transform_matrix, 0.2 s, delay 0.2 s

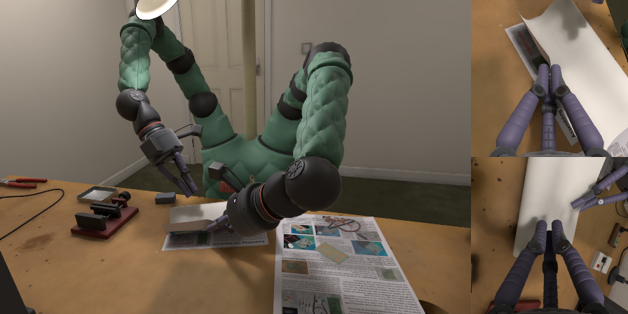R 554 1 839, 22 64 -74, 24 70 67, 9. L 619 81 798, -27 -75 -61, -86 -10 50, 4. Camera 1033 260 1120, -89 -28 -36, -28 96 -4
right matrix: -0.945 0.242 0.218 0.554 0.326 0.700 0.636 0.001 0.001 0.672 -0.740 0.839; gripper: 0.009
left matrix: 0.436 -0.859 -0.269 0.619 -0.659 -0.102 -0.745 0.081 0.613 0.502 -0.610 0.798; gripper: 0.004

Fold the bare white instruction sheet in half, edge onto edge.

right matrix: -0.945 0.243 0.218 0.550 0.326 0.699 0.636 0.014 0.002 0.673 -0.740 0.828
left matrix: 0.437 -0.858 -0.270 0.621 -0.660 -0.102 -0.745 0.082 0.612 0.503 -0.610 0.794; gripper: 0.000
